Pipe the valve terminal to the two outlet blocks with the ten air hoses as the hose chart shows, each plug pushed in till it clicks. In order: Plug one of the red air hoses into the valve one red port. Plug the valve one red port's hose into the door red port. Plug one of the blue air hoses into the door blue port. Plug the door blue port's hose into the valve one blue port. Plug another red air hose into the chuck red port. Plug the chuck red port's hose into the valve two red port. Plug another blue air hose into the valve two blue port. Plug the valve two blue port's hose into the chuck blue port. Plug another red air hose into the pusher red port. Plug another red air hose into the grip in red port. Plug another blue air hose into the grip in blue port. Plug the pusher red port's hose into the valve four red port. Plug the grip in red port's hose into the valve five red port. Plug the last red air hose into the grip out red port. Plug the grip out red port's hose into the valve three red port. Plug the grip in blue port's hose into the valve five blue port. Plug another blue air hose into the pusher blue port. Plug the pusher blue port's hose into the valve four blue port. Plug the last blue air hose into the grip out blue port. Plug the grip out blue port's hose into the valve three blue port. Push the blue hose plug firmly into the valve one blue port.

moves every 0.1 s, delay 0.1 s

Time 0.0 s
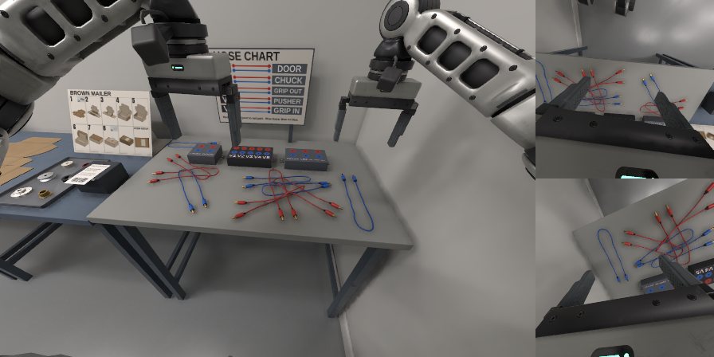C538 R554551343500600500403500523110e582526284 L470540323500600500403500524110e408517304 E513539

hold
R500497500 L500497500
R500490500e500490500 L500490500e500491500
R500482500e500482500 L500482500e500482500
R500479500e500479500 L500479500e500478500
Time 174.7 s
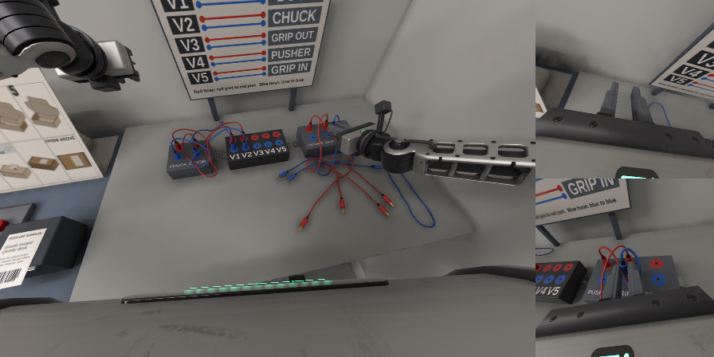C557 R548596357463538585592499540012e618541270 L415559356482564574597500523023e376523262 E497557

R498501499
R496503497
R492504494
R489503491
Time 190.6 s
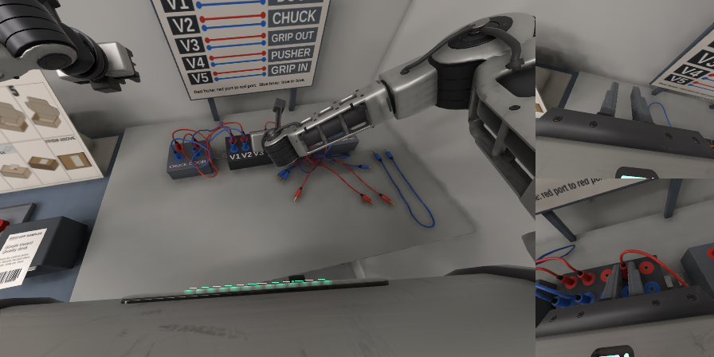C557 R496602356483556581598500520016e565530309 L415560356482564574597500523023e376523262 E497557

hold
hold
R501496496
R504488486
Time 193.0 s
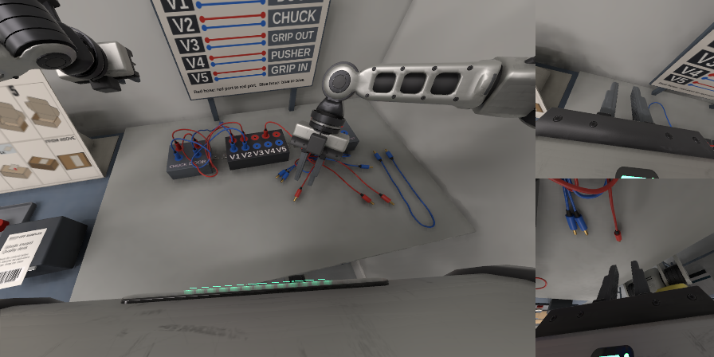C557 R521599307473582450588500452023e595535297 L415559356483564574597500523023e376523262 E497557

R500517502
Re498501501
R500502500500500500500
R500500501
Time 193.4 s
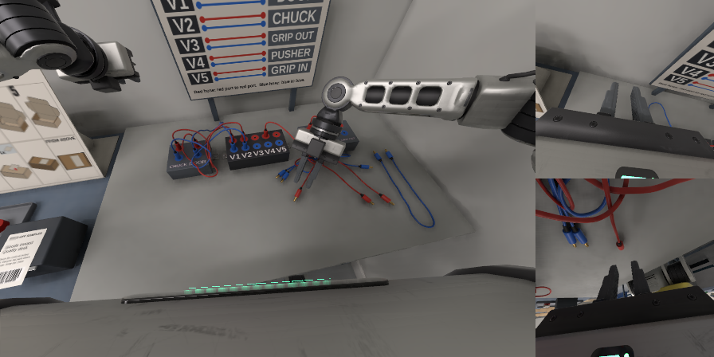C557 R520602307472581449588500452023e594538297 L415560356482564575597500523023e376523262 E497557

hold
R500501500503501498500
R500503500509501495500
R500505500513502492500
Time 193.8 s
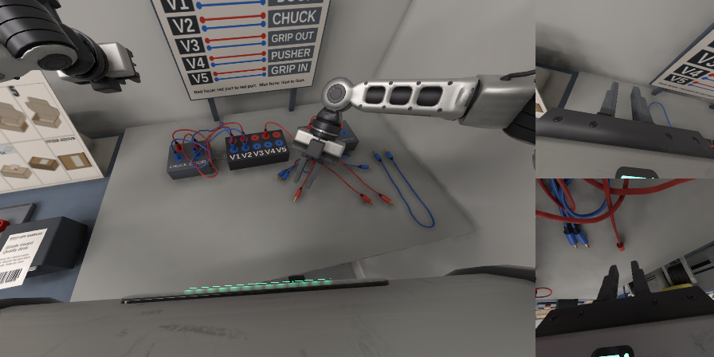C557 R520603307474585454587500451023e595537297 L415560356482564574597500523023e376523262 E497557

R499506500515502491500
R498505500516502491500
R499505500516502491500e494486505
R500506500513502492500
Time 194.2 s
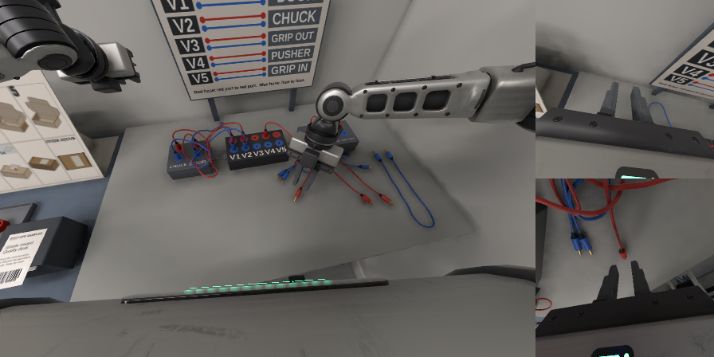C557 R520605307487597479585500448023e593531298 L415559356482564574597500523023e376523262 E497557

R499510500
R499514500
R500516500500500500500
R500513499
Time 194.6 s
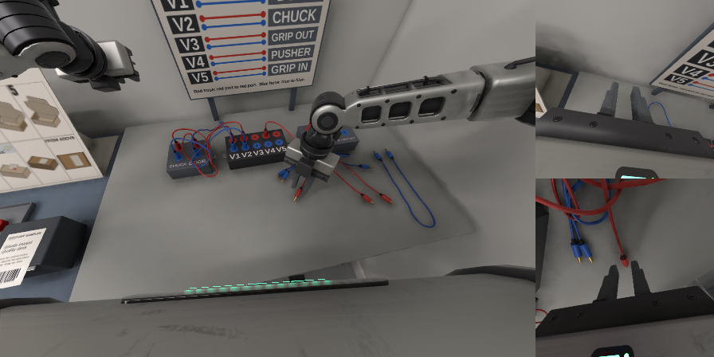C557 R520610307489598482585500447023e592532299 L415559356482564574597500523023e376523262 E497557

R500509499
R500506500
R500504500
R500502500
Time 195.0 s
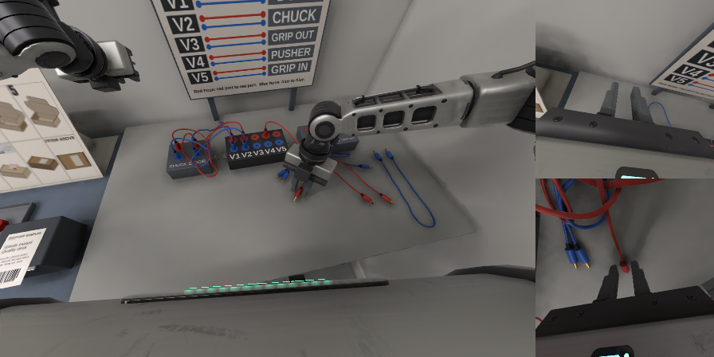C557 R520613307489598482585500447023e591534299 L415559356482564574597500523023e376523262 E497557

R500501500
hold
hold
R500500500500500500477
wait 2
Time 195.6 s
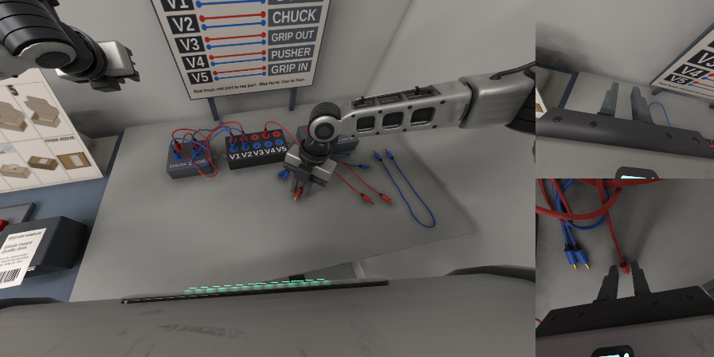C557 R520614307489598482585500447012e591534299 L415559356482564574597500523023e376523262 E497557

hold
hold
hold
R500488500501500499500
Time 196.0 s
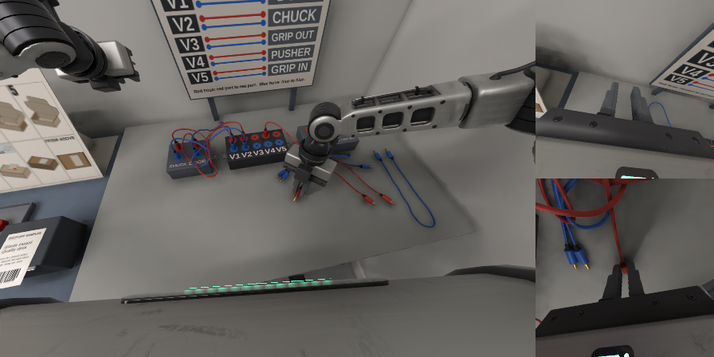C557 R520614307489598482585500447011e591534299 L415559356482564574597500523023e376523262 E497557

R500475501503499498500
R500465502510497494500
R501459502517496490500
R500457501521495488500e484463507
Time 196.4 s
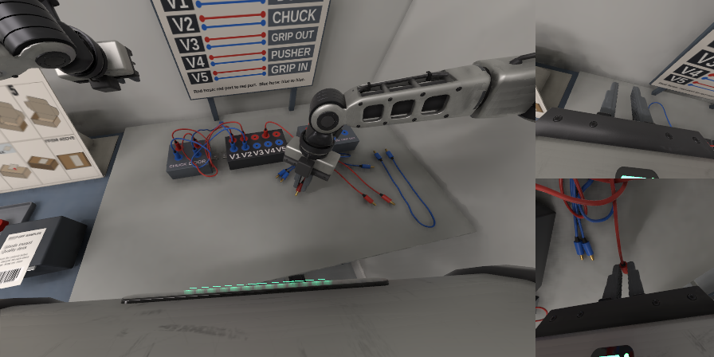C557 R520599308498600497587500451011e590525300 L415559356482564574597500523023e376523262 E497557

R499457501523494487500e478462508
R495456502524493488500e471463507
R491458506524492488500e465464506
R485468521524492489500e461472506
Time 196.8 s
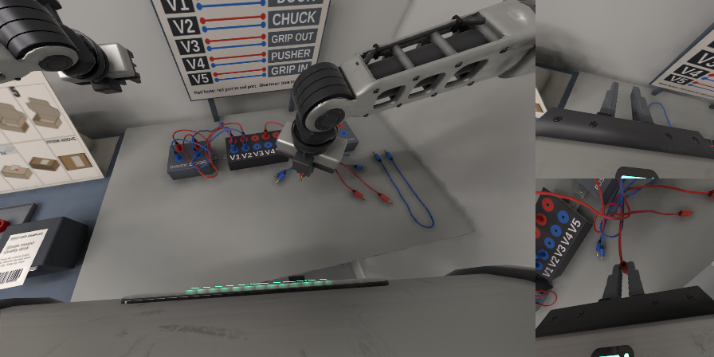C557 R519583309513595529591500459011e578509303 L415560356482564574597500523023e376523262 E497557

R480481538524492490500e461483506
R480493549523491492500e467493505
R482499553522491493500
R485504554519491495500
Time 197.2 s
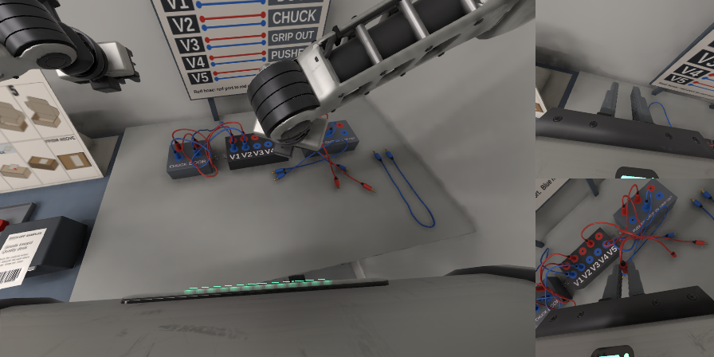C557 R510575329519574565596499472011e563504306 L415559356482564574597500523023e376523262 E497557

R488510553515491497500
R493518549511491498500
R496524543509492498500
R498530534506493499500
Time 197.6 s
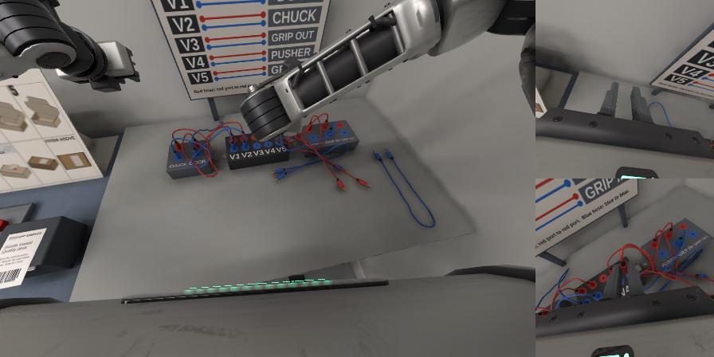C557 R506580348514561578598500483011e559511308 L415559356482564574597500523023e376523262 E497557

R499533524503495500500
R500531514501497500500
R500526506
R501517502e500518502
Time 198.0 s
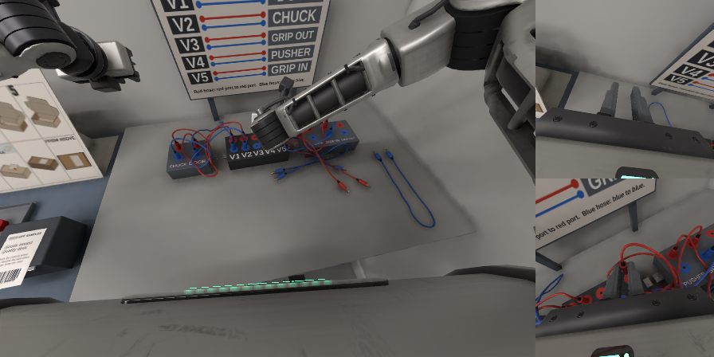C557 R505593357510557582599500489011e557520310 L415559356482564574597500523023e376523262 E497557

R501508500500500500500e504514501
hold
hold
R500500500
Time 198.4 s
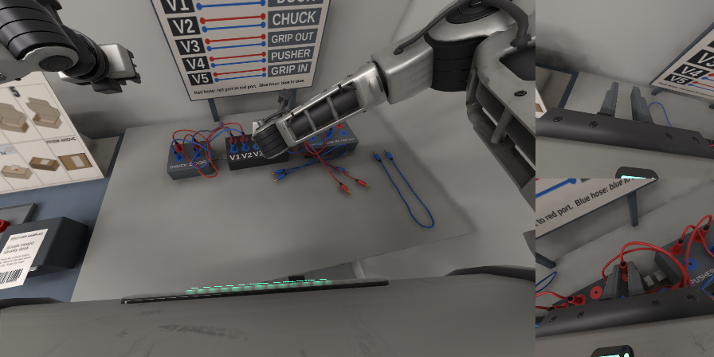C557 R505597357510556582599500489011e559524310 L415560356482564574597500523023e376523262 E497557

hold
hold
hold
R500502500
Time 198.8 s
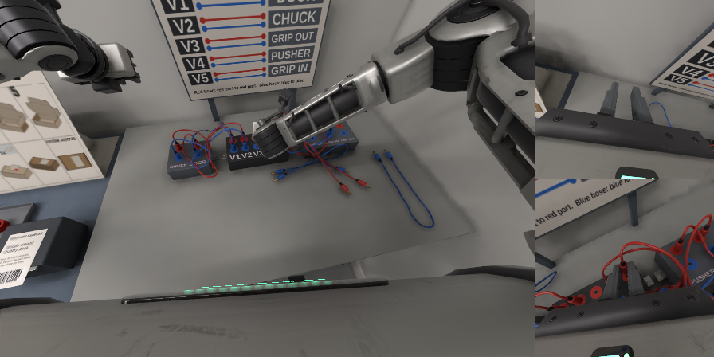C557 R505597357509556582599500489011e559524310 L415560356482564574597500523023e376523262 E497557

R500504500
R500506500
R500506501
R500505501
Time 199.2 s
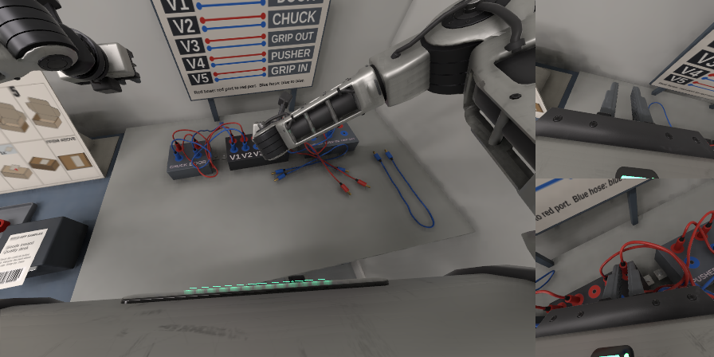C557 R505599358509556582599500489011e558526310 L415560356482564574597500523023e376523262 E497557

R500505500
R500506499
R500507500
R500508500
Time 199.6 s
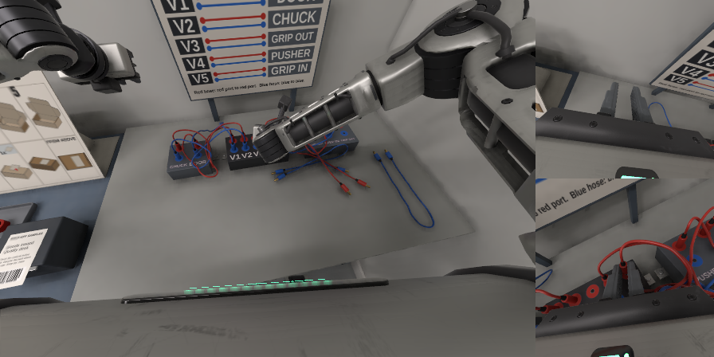C557 R505601358510556582599500489011e558527310 L415560356482564575597500523023e376523262 E497557

R500507500
R500508500
R500510500
R500512500
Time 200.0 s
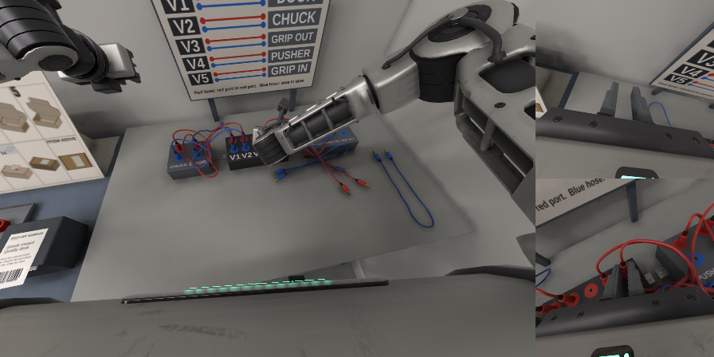C557 R505603358510555583599500488011e557529310 L415560356482564575597500523023e376523262 E497557

R500512500
R500501501499500500500
hold
hold
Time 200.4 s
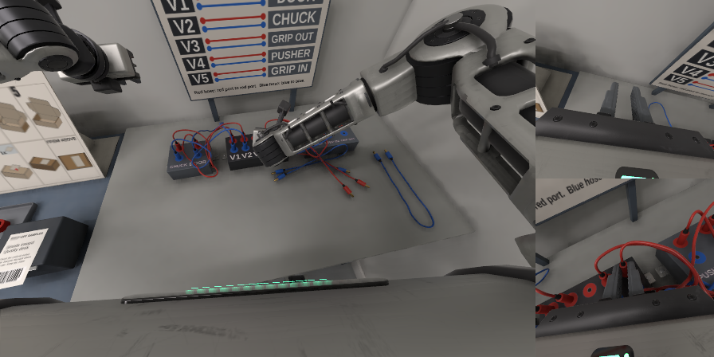C557 R505603357510555583599499488011e557529310 L415560356483564574597500523023e376523262 E497557

hold
hold
R500501500
hold
R500500500499499500500
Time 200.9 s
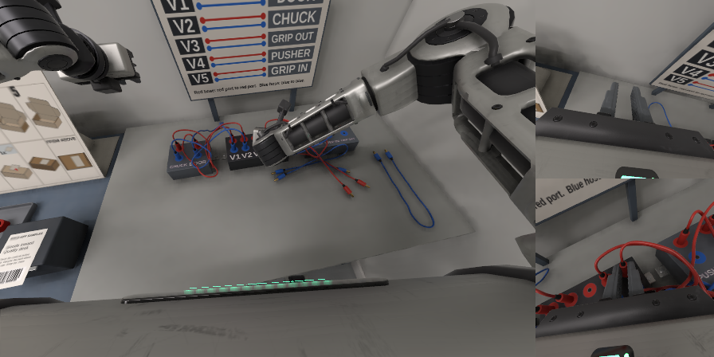C557 R505603358510555583599500488011e557529310 L415560356482564574597500523023e376523262 E497557

R500499500
R500498500499500500500
hold
hold
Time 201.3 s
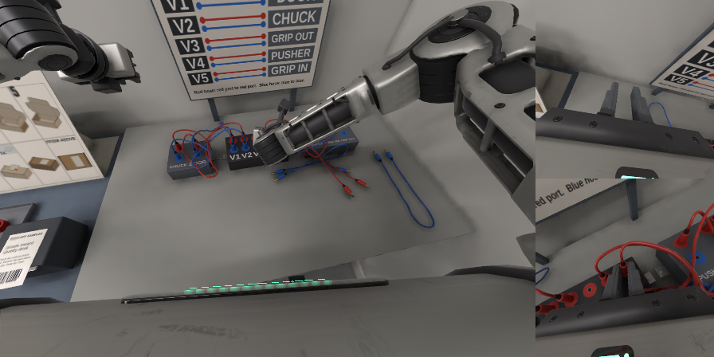C557 R505603357510557582599499489011e557528310 L415560356482564574597500523023e376523262 E497557

R500498500500500500515
R500498500500500500512
hold
hold
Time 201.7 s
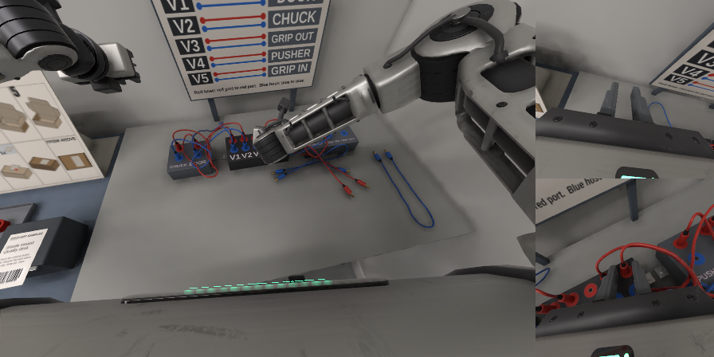C557 R505602358509557582599499489023e558528310 L415560356482564574597500523023e376523262 E497557

R500497495
R499487483
R498477472499499500500
R497471465497498500500
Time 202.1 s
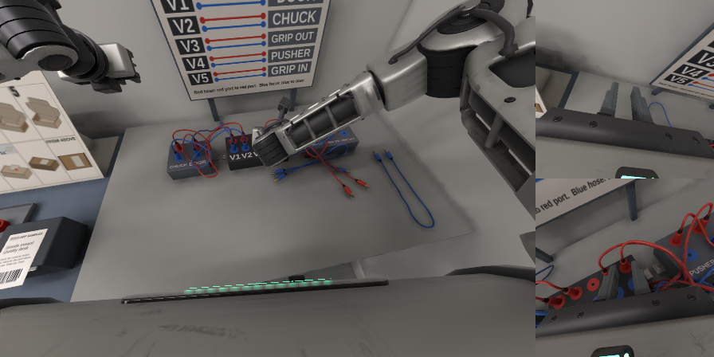C557 R505597351509557582599500490023e559524310 L415560356483564574597500523023e376523262 E497557

R499468461492495500500
R502466459485491498500
R511465463480488497500
R523466471477486495500
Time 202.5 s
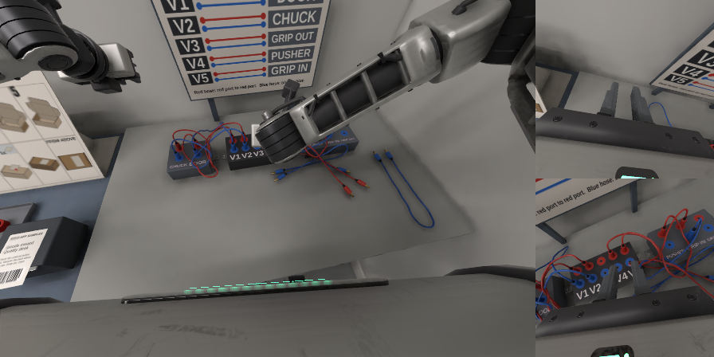C557 R506582334501572569600496502023e570511306 L415560356483564575597500523023e376523262 E497557

R533470478476485494500
R540478483475485493500
R545485486475485491500
R548492487475485489500
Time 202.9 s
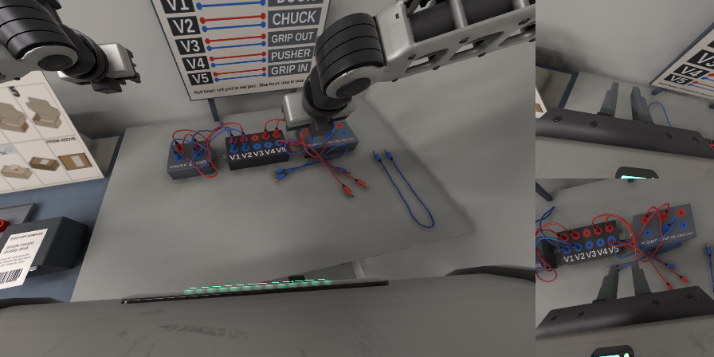C557 R526572325499594535595490530023e593502293 L415560356483564575597500523023e376523262 E497557

R550499488476485488500
R552506489477486486500e519504486
R552513489478486484500e510505493
R550522490479487483500e503509501
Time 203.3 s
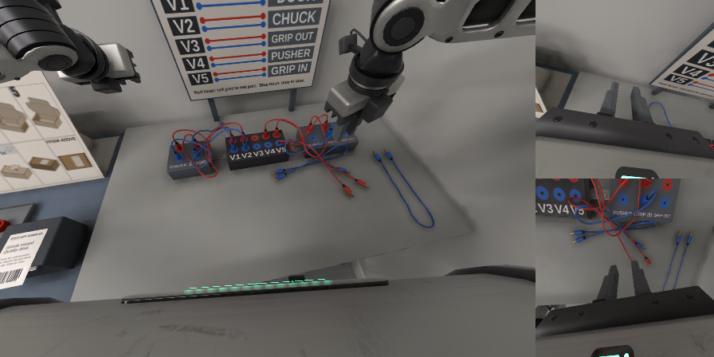C557 R548575320516599504583485554023e602504287 L415560356483564574597500523023e376523262 E497557

R547531492480488482500e497512508
R543538494483488482500e492515513
R535540495486490484500e492523515
R525538496490492487500e492525514
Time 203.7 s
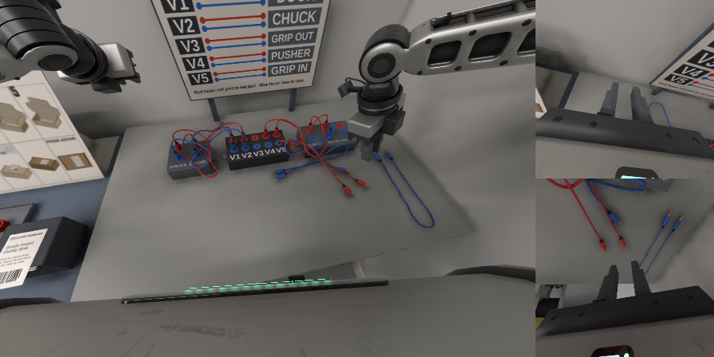C557 R565592317541590485569481570023e600512291 L415560356482564575597500523023e376523262 E497557

R516533498493494490500
R507526498497497494500
R502517499499499498500
R501508499
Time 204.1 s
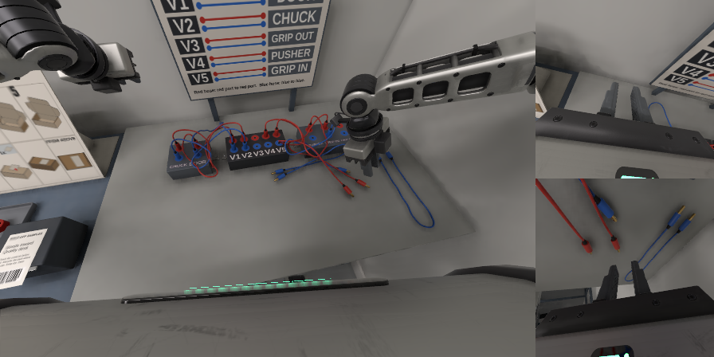C557 R568602317548586482564480574023e597518295 L415560356482564574597500523023e376523262 E497557

R500502500
hold
hold
R500511501501499500500
R500522501501498500500
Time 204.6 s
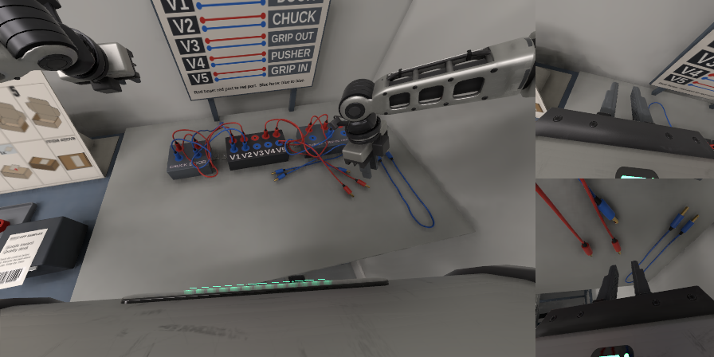C557 R568604317548586483563479574023e596519296 L415560356482564575597500523023e376523262 E497557

R500525500e500520502
R500522500501499501500
R501517500
R500512500
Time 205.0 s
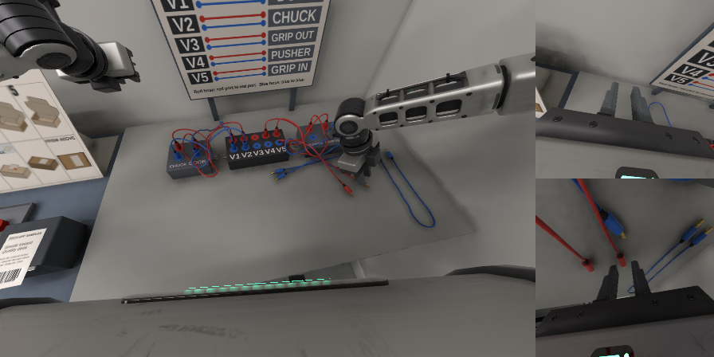C557 R568613317548586484562479575023e596526297 L415559356482564574597500523023e376523262 E497557

R499508500
R500504501
R500502500
hold
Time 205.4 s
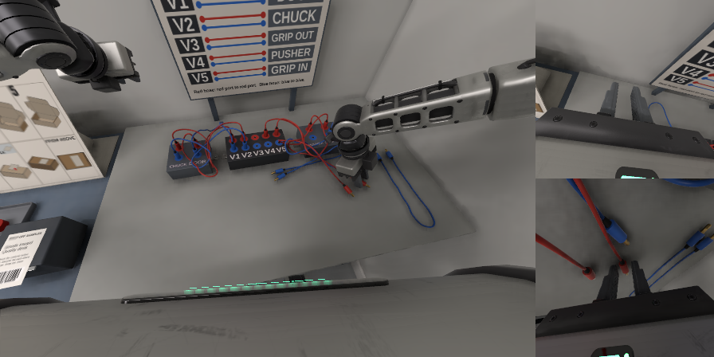C557 R568615317548586485562479575023e595527297 L415559356482564574597500523023e376523262 E497557

hold
R500500500500500500477
hold
hold
hold
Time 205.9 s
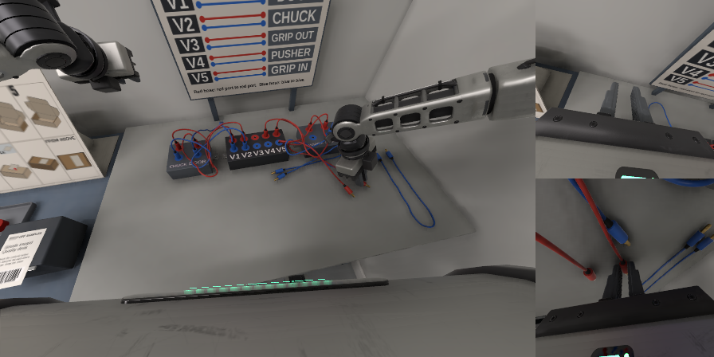C557 R568615317548586485562479575011e595527297 L415559356482564574597500523023e376523262 E497557

R500494500
R500482500
R499468501501503503500
R497458503502507507500
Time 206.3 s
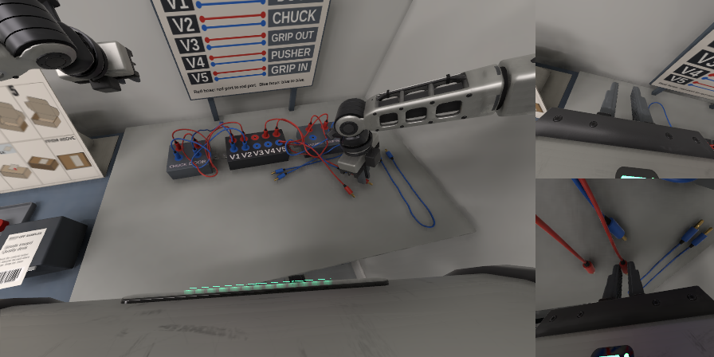C557 R568605317544588485565480573011e598523295 L415559356483564574597500523023e376523262 E497557

R496458512505511511500
R495465527510513515500
R494474537514512518500e517492483
R493482540518511519500e516495483
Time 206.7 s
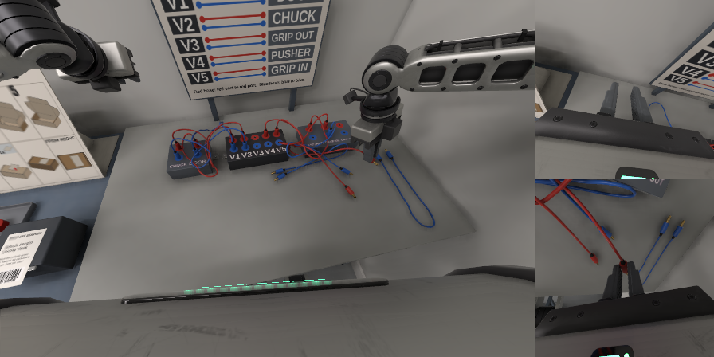C557 R566592327523597491579486559011e606518287 L415560356483564574597500523023e376523262 E497557

R493487539521510519500
R494490536522509517500
R495490534524508516500
R495489533525507515500
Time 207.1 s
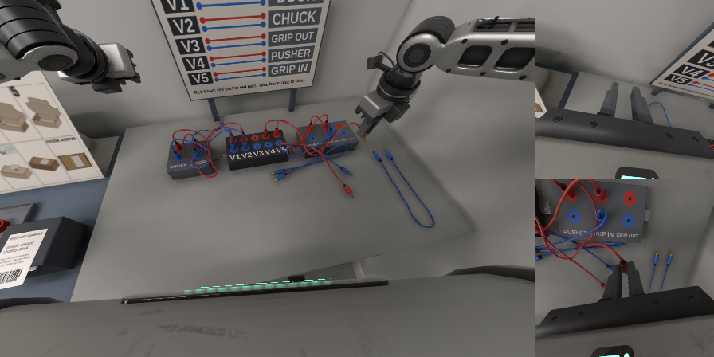C557 R563587344498597523590492543011e613520279 L415560356483564574597500523023e376523262 E497557

R495489532525507514500
R496492532526507513500
R497498530526507512500
R496504527526507511500
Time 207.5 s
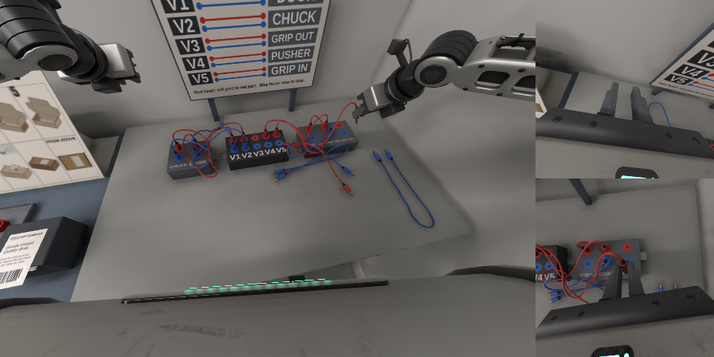C557 R561584358485580558595496531011e618525273 L415560356483564574597500523023e376523262 E497557

R496509524525506509500
R496514518522505508500
R497517513520505507500e499536496
R498520509515504505500e497536497
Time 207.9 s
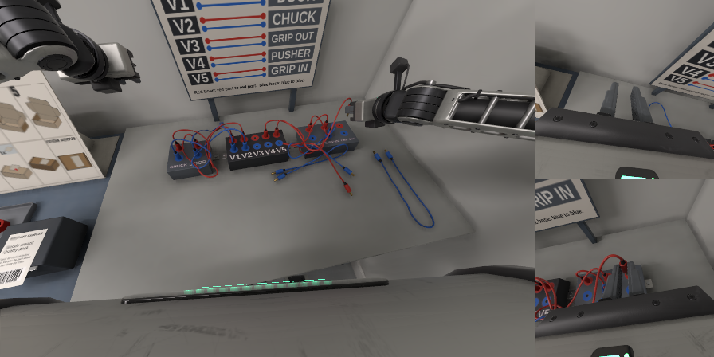C557 R560590367482551584598499521011e618536272 L415560356483564574597500523023e376523262 E497557

R500525506508502503500
R499520504
R499511501
hold
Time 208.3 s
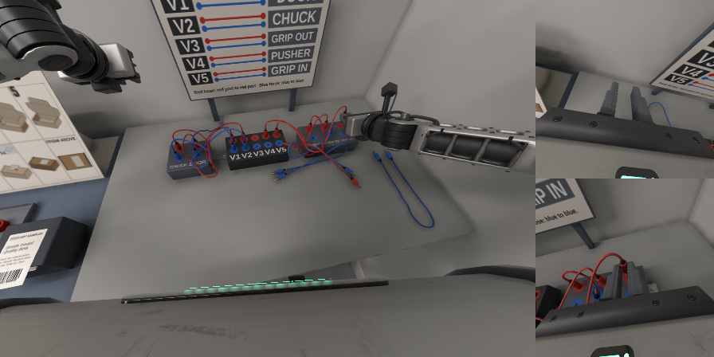C557 R560596368482547586598500520011e616543272 L415560356482564574597500523023e376523262 E497557

hold
R500501500
hold
hold
